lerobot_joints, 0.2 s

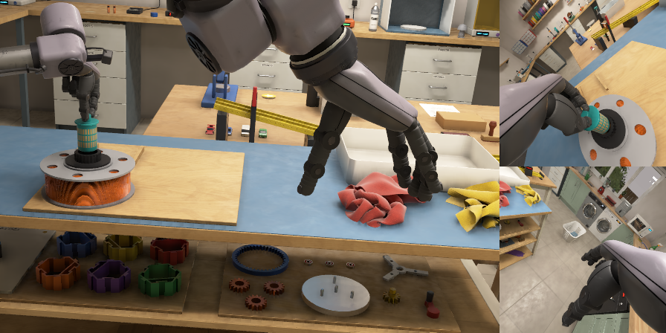R joints -44 117 120 18 -27 101, 487 -386 321, 0 0 -100, 100 0 0, 96, tips 15 -12 123, 26 105 124, 5 106 125, -16 106 122, -40 102 103. L joints -36 -8 134 -44 -85 68, 199 357 188, -3 5 -100, -26 -96 -4, 9, tips 15 -34 124, 22 -59 125, 5 -58 125, -12 -43 56, -28 -40 50. Torso joints 801. Base. Camera 218 -948 557, 24 91 -35, 97 -23 6
{"right_j1.pos": -43.7, "right_j2.pos": 117.2, "right_j3.pos": 120.4, "right_j4.pos": 18.3, "right_j5.pos": -27.3, "right_j6.pos": 101.2, "right_grip.pos": 100, "right_thumb_x.pos": 15.0, "right_thumb_y.pos": -12.0, "right_thumb_z.pos": 123.1, "right_index_x.pos": 25.9, "right_index_y.pos": 105.4, "right_index_z.pos": 124.4, "right_middle_x.pos": 5.0, "right_middle_y.pos": 106.2, "right_middle_z.pos": 125.3, "right_ring_x.pos": -16.1, "right_ring_y.pos": 106.2, "right_ring_z.pos": 121.7, "right_little_x.pos": -39.7, "right_little_y.pos": 102.0, "right_little_z.pos": 103.2, "left_j1.pos": -36.2, "left_j2.pos": -8.1, "left_j3.pos": 134.1, "left_j4.pos": -43.9, "left_j5.pos": -84.5, "left_j6.pos": 67.7, "left_grip.pos": 9, "left_thumb_x.pos": 15.3, "left_thumb_y.pos": -34.4, "left_thumb_z.pos": 124.3, "left_index_x.pos": 21.5, "left_index_y.pos": -59.2, "left_index_z.pos": 125.1, "left_middle_x.pos": 5.0, "left_middle_y.pos": -57.7, "left_middle_z.pos": 125.4, "left_ring_x.pos": -11.7, "left_ring_y.pos": -42.6, "left_ring_z.pos": 56.1, "left_little_x.pos": -27.7, "left_little_y.pos": -40.1, "left_little_z.pos": 50.5, "t1.pos": 800.8, "forward.pos": 0.0, "left.pos": 0.0, "turn_left.pos": 0.0}

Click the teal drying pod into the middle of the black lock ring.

{"right_j1.pos": -43.7, "right_j2.pos": 117.3, "right_j3.pos": 120.4, "right_j4.pos": 18.3, "right_j5.pos": -27.3, "right_j6.pos": 101.2, "right_grip.pos": 100, "right_thumb_x.pos": 15.0, "right_thumb_y.pos": -11.9, "right_thumb_z.pos": 123.1, "right_index_x.pos": 25.9, "right_index_y.pos": 105.4, "right_index_z.pos": 124.4, "right_middle_x.pos": 5.0, "right_middle_y.pos": 106.2, "right_middle_z.pos": 125.3, "right_ring_x.pos": -16.1, "right_ring_y.pos": 106.2, "right_ring_z.pos": 121.8, "right_little_x.pos": -39.7, "right_little_y.pos": 102.0, "right_little_z.pos": 103.2, "left_j1.pos": -36.4, "left_j2.pos": -7.8, "left_j3.pos": 133.0, "left_j4.pos": -43.8, "left_j5.pos": -83.7, "left_j6.pos": 68.7, "left_grip.pos": 0, "left_thumb_x.pos": 17.2, "left_thumb_y.pos": -56.2, "left_thumb_z.pos": 116.2, "left_index_x.pos": 20.5, "left_index_y.pos": -49.4, "left_index_z.pos": 120.9, "left_middle_x.pos": 5.0, "left_middle_y.pos": -44.9, "left_middle_z.pos": 119.3, "left_ring_x.pos": -11.6, "left_ring_y.pos": -42.6, "left_ring_z.pos": 56.0, "left_little_x.pos": -27.5, "left_little_y.pos": -40.1, "left_little_z.pos": 50.4, "t1.pos": 800.8, "forward.pos": 0.0, "left.pos": 0.0, "turn_left.pos": 0.0}
